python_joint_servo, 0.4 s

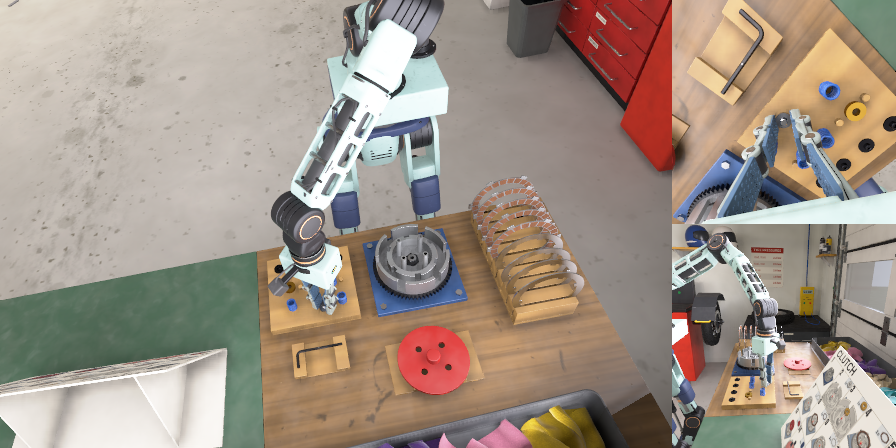R joints -6 55 -43 94 47 50 -21, 522 -209 43, 0 0 -100, -57 -82 0, 20. Torso joints 430. Base. Camera 1024 -134 903, -63 -2 -77, 13 98 -13
arm.servo_j([-0.110, 0.961, -0.744, 1.643, 0.814, 0.867, -0.368])
arm.gripper.move(0.020)
torso.move(0.430)
base.move(0.000, 0.000, 0.000)

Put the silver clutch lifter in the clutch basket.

arm.servo_j([-0.201, 0.839, -0.830, 1.682, 0.737, 0.956, -0.355])
arm.gripper.move(0.011)
